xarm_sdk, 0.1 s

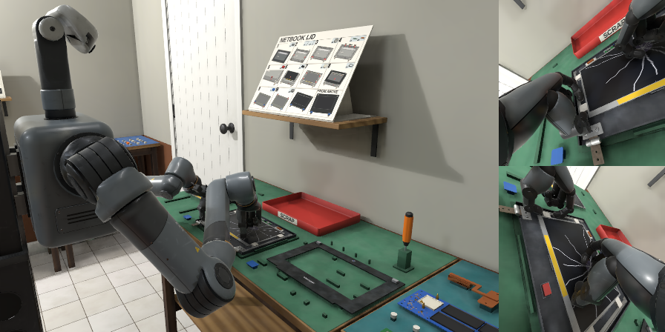R 524 -13 6, 3 2 -100, 75 67 4, 23, tips 17 19 107, 26 73 109, 6 43 75, -13 40 66. L 494 154 6, 4 1 -100, -99 -17 -4, 12, tips 18 -27 108, 26 -66 108, 6 -44 75, -13 -40 67. Base. Camera -61 -906 502, 54 80 -25, 83 -56 -2
right.set_servo_cartesian([523.6, -12.7, 6.4, 178.0, -0.1, 131.8])
right.set_gripper_position(201)
right.move_thumb(17.2, 19.3, 106.8)
right.move_index(26.4, 73.4, 108.8)
right.move_middle(5.6, 43.5, 74.9)
right.move_ring(-13.1, 40.4, 66.3)
left.set_servo_cartesian([493.6, 154.3, 6.3, -177.8, 0.0, -80.3])
left.set_gripper_position(105)
left.move_thumb(17.5, -26.5, 107.9)
left.move_index(25.7, -65.9, 108.4)
left.move_middle(5.6, -43.8, 75.0)
left.move_ring(-13.1, -40.3, 66.7)
base.move(0.0, 0.0, 0.0)

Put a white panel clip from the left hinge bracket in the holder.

right.set_servo_cartesian([523.7, -12.6, 1.0, 177.9, -0.2, 131.7])
right.move_thumb(17.8, 19.0, 108.2)
right.move_index(26.1, 73.5, 108.8)
right.move_middle(5.6, 44.0, 74.3)
right.move_ring(-13.3, 40.5, 65.7)
left.set_servo_cartesian([495.6, 155.4, 6.2, -177.9, 0.0, -80.3])
left.set_gripper_position(107)
left.move_thumb(17.4, -26.1, 108.0)
left.move_index(25.5, -66.6, 108.4)
left.move_middle(5.6, -43.9, 74.5)
left.move_ring(-13.1, -40.4, 66.1)
